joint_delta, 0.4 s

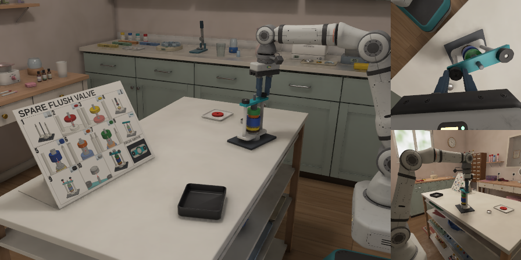R joints 7 13 81 1 86 33, 554 -61 188, 1 1 -100, 64 77 1, 29. Torso joints 245. Base. Camera 261 1426 597, 34 -87 -35, -93 -36 0

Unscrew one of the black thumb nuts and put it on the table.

R501503497501505136494 B500500500
